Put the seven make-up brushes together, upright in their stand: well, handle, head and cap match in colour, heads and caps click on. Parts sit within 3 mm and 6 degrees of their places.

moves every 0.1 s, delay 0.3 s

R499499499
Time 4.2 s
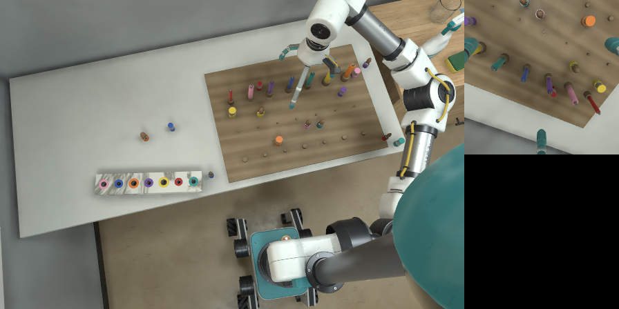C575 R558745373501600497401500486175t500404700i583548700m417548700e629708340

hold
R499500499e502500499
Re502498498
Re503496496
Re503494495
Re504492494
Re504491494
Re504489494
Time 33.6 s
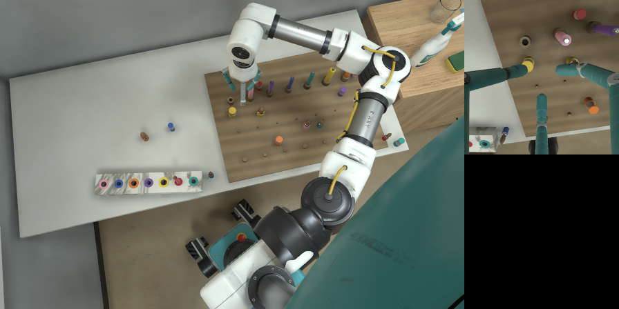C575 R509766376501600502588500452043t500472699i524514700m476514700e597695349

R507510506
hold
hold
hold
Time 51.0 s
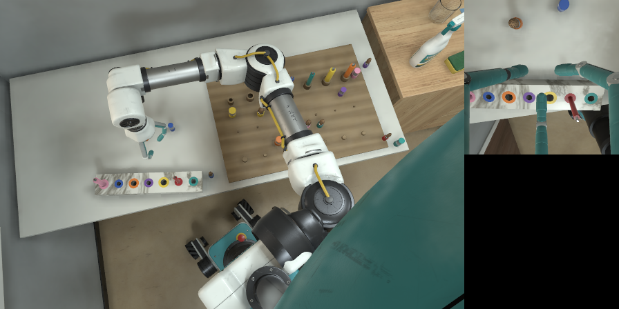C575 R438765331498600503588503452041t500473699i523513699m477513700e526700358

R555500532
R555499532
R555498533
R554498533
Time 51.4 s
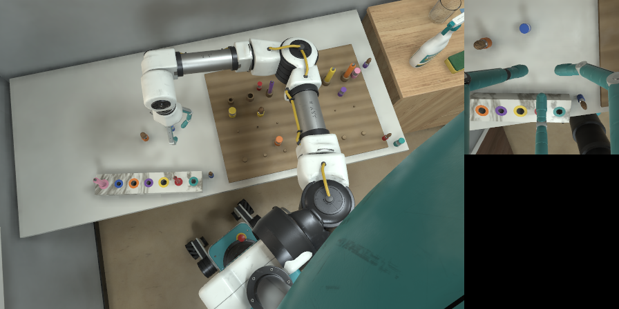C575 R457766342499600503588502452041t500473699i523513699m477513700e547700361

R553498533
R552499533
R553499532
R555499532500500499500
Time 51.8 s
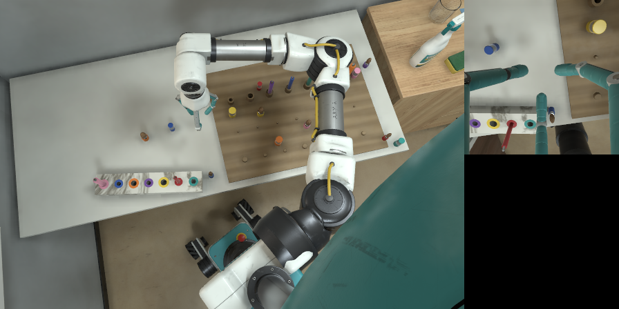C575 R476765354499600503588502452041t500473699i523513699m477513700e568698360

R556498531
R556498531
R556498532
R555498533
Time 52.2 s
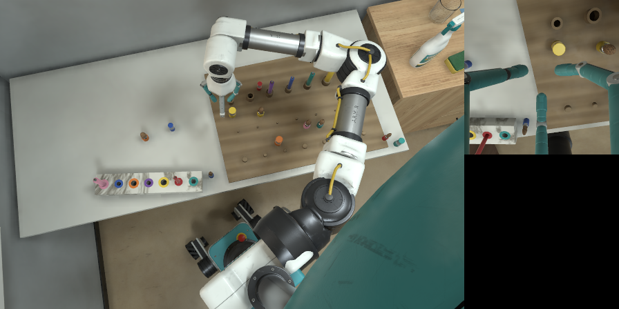C575 R495765365500600503588502452041t500473699i523513699m477513700e587696354

R555499533
R555501532500500499500
R551504530
R544506526
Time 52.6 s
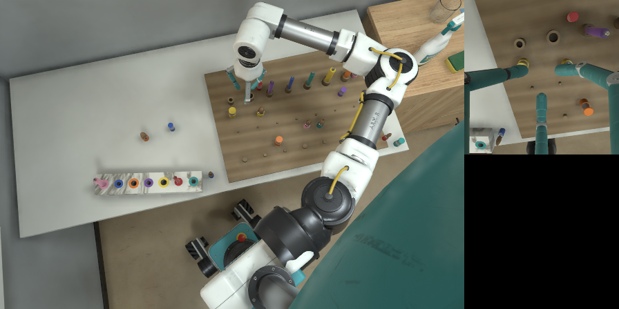C575 R514765376500600503588501452041t500473699i523513699m477513700e602693346

R533510520
R522513513
R512512506
hold
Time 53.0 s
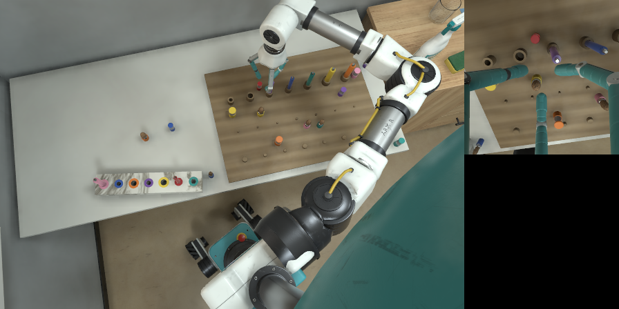C575 R530768385500600502588501452041t500473699i523513699m477513700e611691340

R501502499
hold
hold
hold
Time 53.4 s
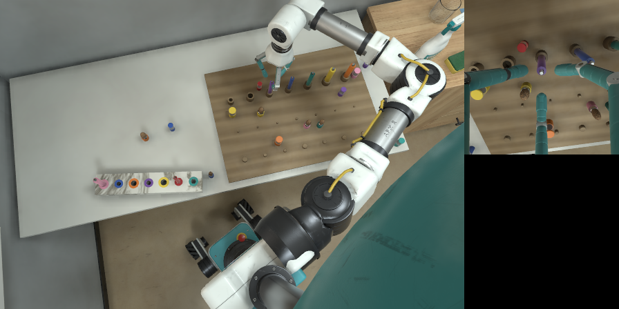C575 R534771387501600503588501452041t500473699i523513699m477513700e612691339

hold
hold
R499498499
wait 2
R499501499
R500504499
R500510499
R500513500
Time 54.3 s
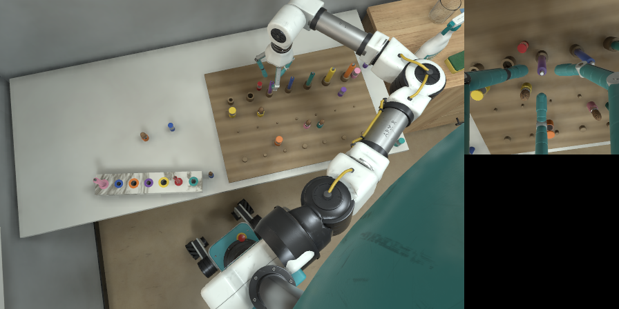C575 R533771387501600503588501452041t500473699i523513699m477513700e612691339

R500516500
R500517500
R499517499
R499516499t500502500i498499500m503499500
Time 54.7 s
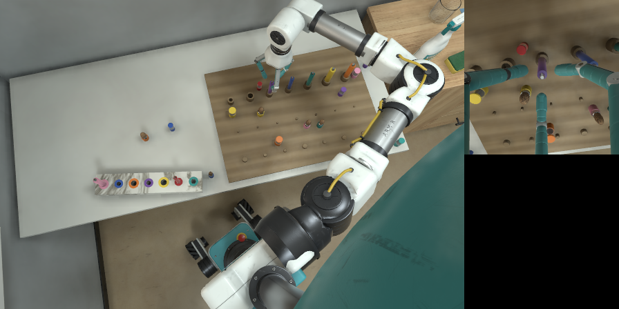C575 R533776388501600503588500452041t500473699i523513699m477513700e611692339

R499513499t500504500i496498500m505497500
R499510499i496498500
Rt500504500i496498500m504498500
R500502499t500504500m502499500
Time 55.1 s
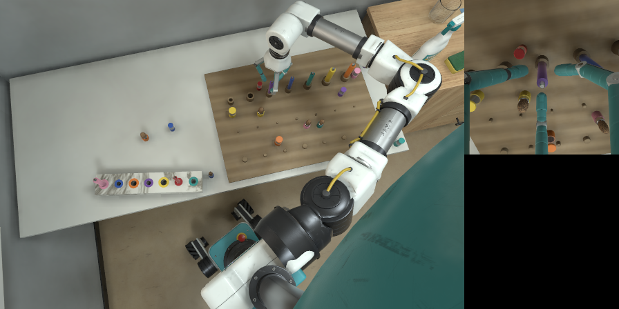C575 R533782388501600503588500452037t500475699i522512699m479512700e611694340

Rt500507498i491495497m510494497
Rt500500501i499500500m500499500
Rt500504499i493496498m506496498
Rt500498502i504502502m495503502
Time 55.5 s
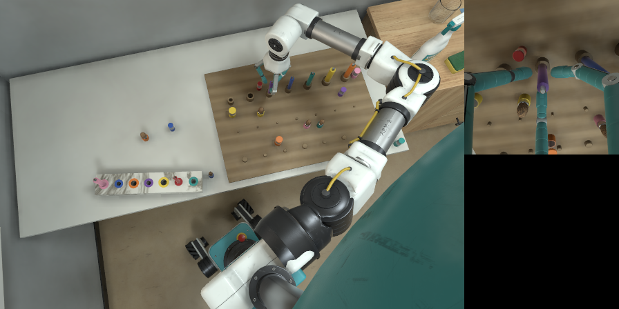C575 R533783388501600503588501452025t500481699i516509699m485509699e611694340

hold
Rt500498501
hold
hold
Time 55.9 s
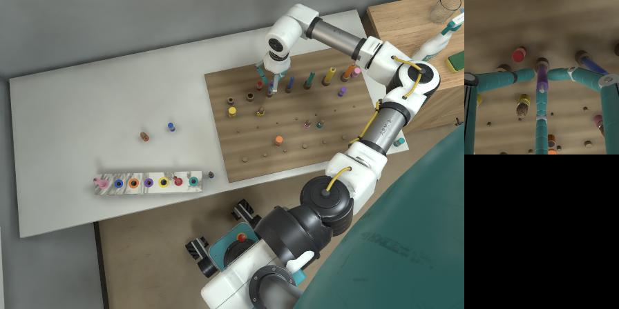C575 R533783388501600503588501452024t500481700i516509699m484509699e611694340

hold
Rt500505500i495498500m505497500
hold
Rt500505500i495497500m505497500
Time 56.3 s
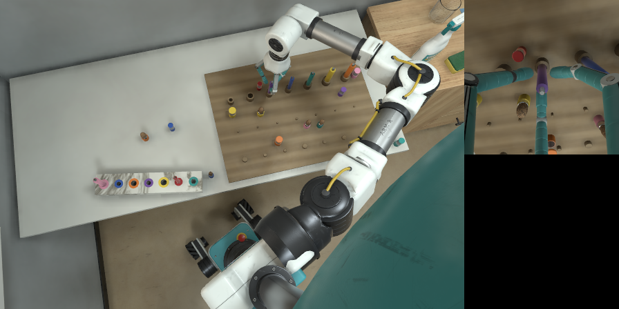C575 R533783388501600503588501452026t500481700i517510700m483510700e611694340

Rt500505500i495497500m504498500
Rt500509497i490494496m511494496
Rt500502500i498499500m502499500
Rt500506498i492495497m509495497
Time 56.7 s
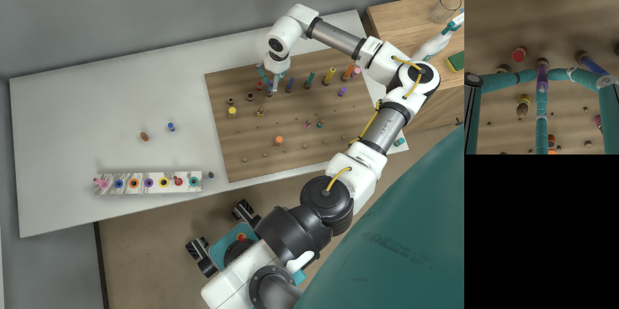C575 R533783388501600503588501452014t500487700i512507700m488506700e611694340

Rt500510496i486492494m515492494
Rt500514495i482490492m518490492
Rt500511496i484491493m516491493
Ri483491493
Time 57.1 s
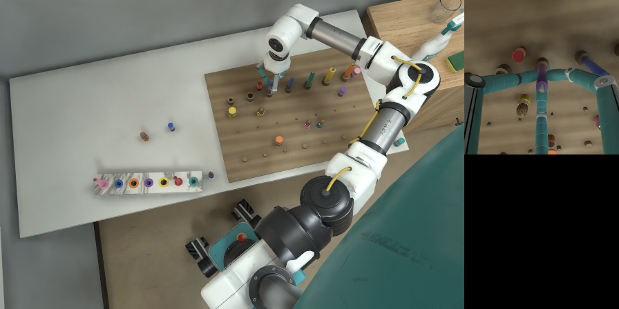C575 R533783388501600503588501452010t500489699i511506699m490506700e611694340

hold
R499497498t500511496m516491493
R500495498
R500493498
R500491498
R500489498m517490492
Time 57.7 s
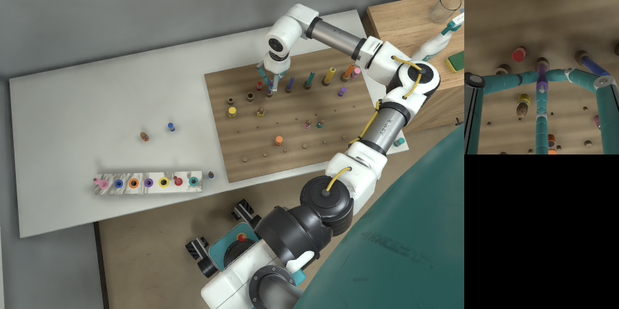C575 R533783388501600503588501452009t500490699i510506699m490506700e611694340

R499487499
R500485499
R500484498t500512496i482491492m518490492
R500482498
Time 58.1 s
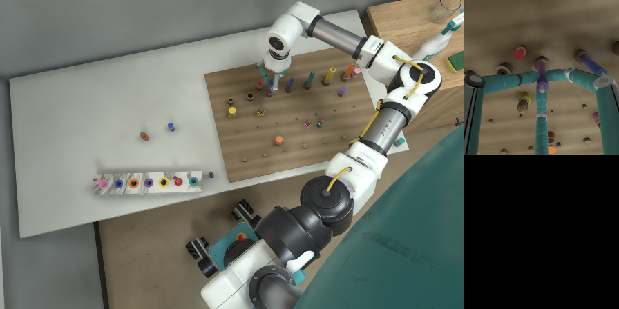C575 R533780388501600503588501452009t500490699i510506699m490505699e611693339

R499480498
R496475497
R492469494
R482468485
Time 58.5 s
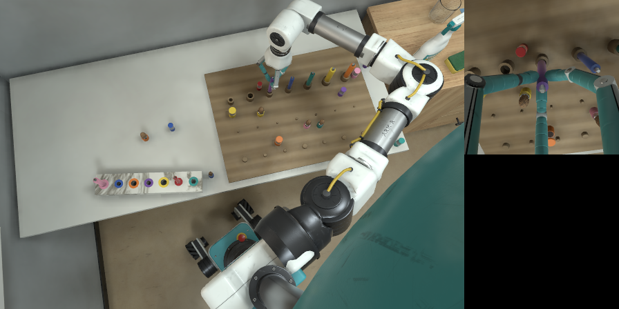C575 R533775388501600503588501452009t500490699i510506699m490505699e612692339

R470473474e489497509
R459481465
R453488461
R452494459
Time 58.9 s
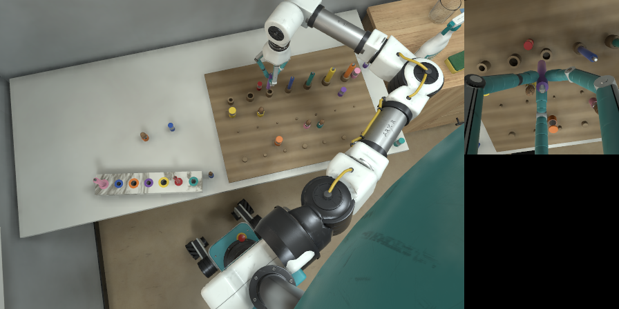C575 R528765384500600503588501452009t500490699i510506699m490505699e610691341

R452498458
R452500458
R452499459e464506518
R452499460
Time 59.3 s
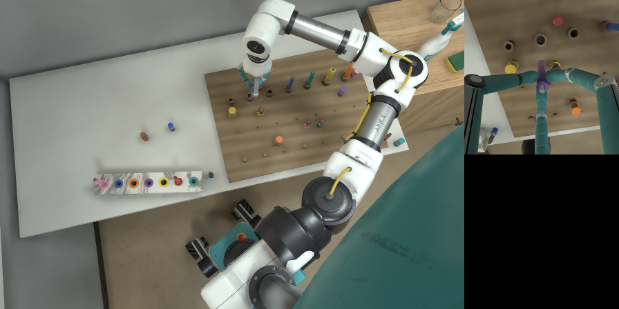C575 R512762372501600503588501452009t500490699i510506699m490505699e600693347

R451498460
R451499458
R450500458
R450500458
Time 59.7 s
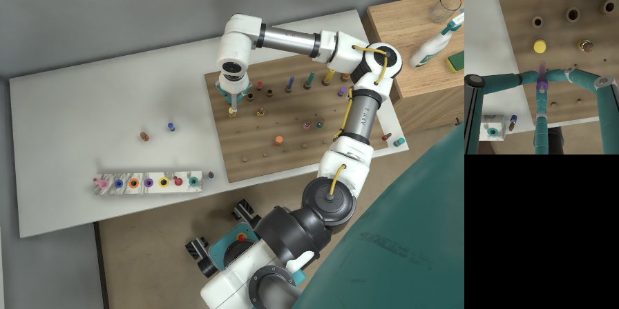C575 R495762359501600503588501452009t500490699i510506699m490505699e586695354

R451499457e445506510
R451499457
R450498457
R450498458
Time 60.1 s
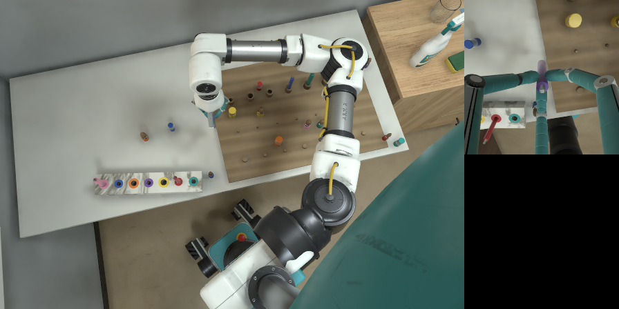C575 R478763345501600503588500452009t500490699i510506699m490505699e566699360

R449499459
R450499459500500501500
R450499458
R451498457
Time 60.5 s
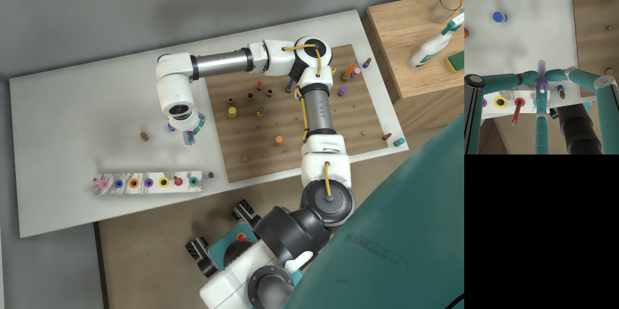C575 R460763331501600503588500452009t500490699i510506699m490505699e545700361

R452498456t500511496i481492492m519491492
R452499456
R452500457
R456506462
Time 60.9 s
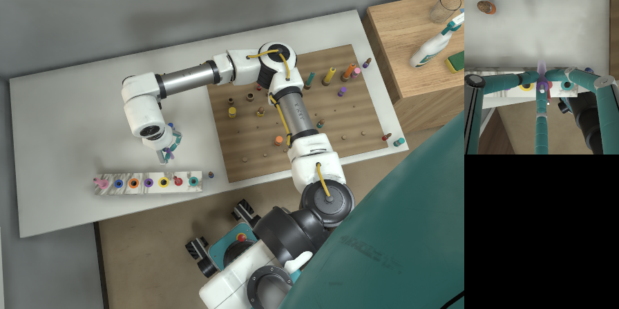C575 R443763318501600503588500452009t500490699i510506699m490505699e523701357

R464514469
R476521479
R488523488
R496518495
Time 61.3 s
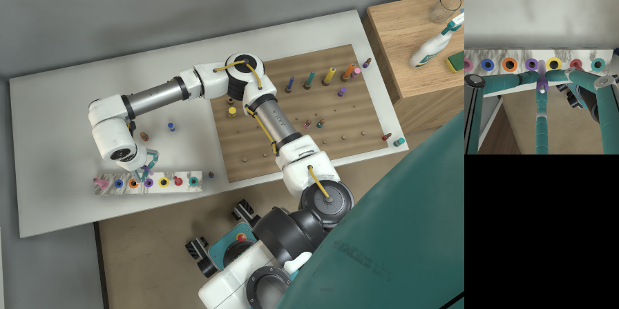C575 R427765305501600503588500452009t500490699i510506699m490506699e505702350

hold
hold
R500500498
hold
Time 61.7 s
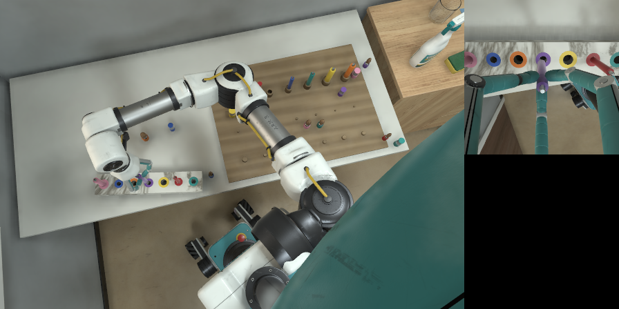C575 R424771303501600503588501452009t500490699i510506699m490506699e502706348

hold
Ri481490492m520491491
R500499499
R501500499
hold
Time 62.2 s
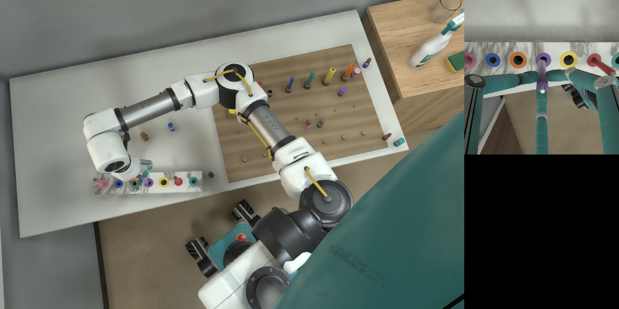C575 R424772302500600503588501452009t500490699i510506699m491506699e502706348

hold
hold
hold
R500503499500500499500
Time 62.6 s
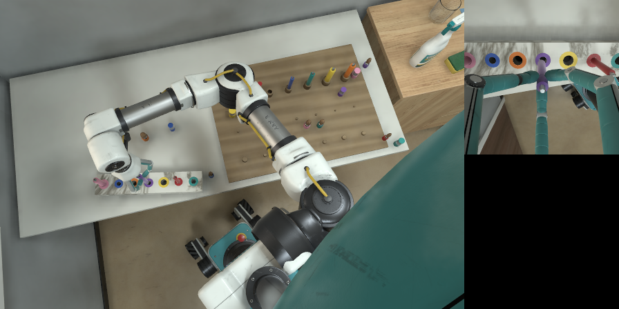C575 R424772303500600503588501452009t500490699i510506699m491506699e503706348

R500507499
R500510499501500498500
R500510499t500512496i480491492
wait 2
R500500499
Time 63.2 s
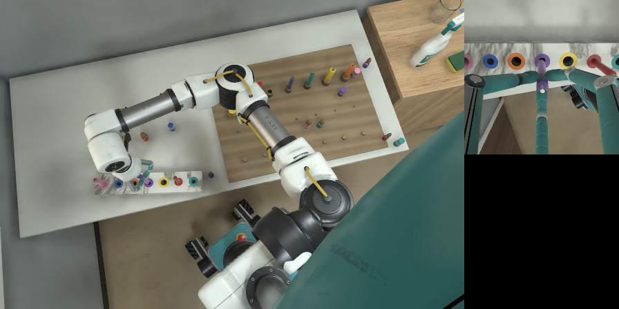C575 R424774303502600503588500452009t500490699i510506699m491506699e502707347

hold
hold
R500499498
hold
R500500498t500511497i481492492m519491492
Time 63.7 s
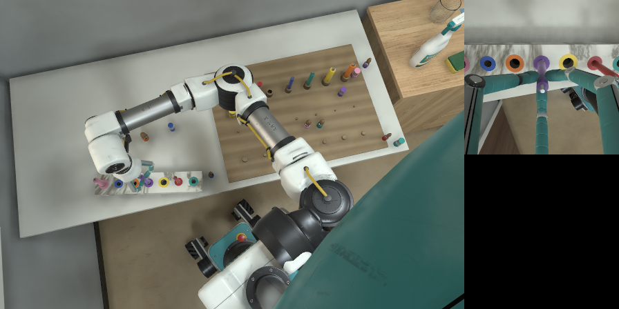C575 R424776303502600503588500452009t500490699i510506699m491506699e502707347

R500502498
R500503498
R501503499
R500504499t500509497i483493494m517492493
R500505499t500508497i484494494m515493493
R500506499t500507497i485494494m515493494
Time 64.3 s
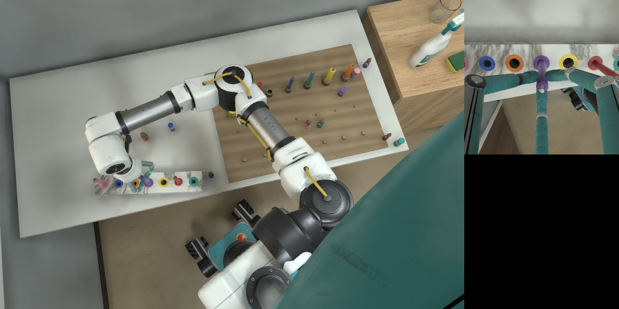C575 R424777303502600503588500452009t500490699i510506699m491506699e502708347

R500507499t500506498i486494495m514494495
R500507499t500507498i485493494m515493494
R500507499t500510497i482491492m519491492
R500507499
